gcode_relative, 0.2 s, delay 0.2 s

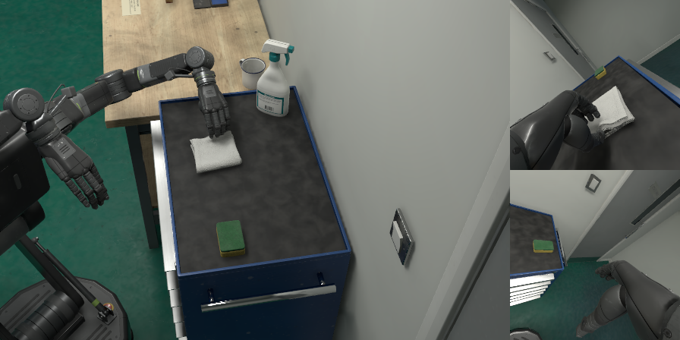R 364 59 316, 0 0 -100, 100 0 0, 96, tips 15 -12 123, 21 106 124, 4 106 125, -13 107 122, -28 104 102. L 313 571 45, 29 -22 -93, -74 56 -37, 26, tips 15 -26 124, 21 -66 126, 4 -68 125, -12 -67 122, -27 -69 110. Camera 1183 -471 1377, -38 55 -74, 82 57 1

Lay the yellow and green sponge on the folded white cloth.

T1 G91 G1 X0.2 Y-0.3 Z0.0
T2 G91 G1 X0.0 Y0.1 Z11.3 A0.8 B0.9 C0.3 S39.8
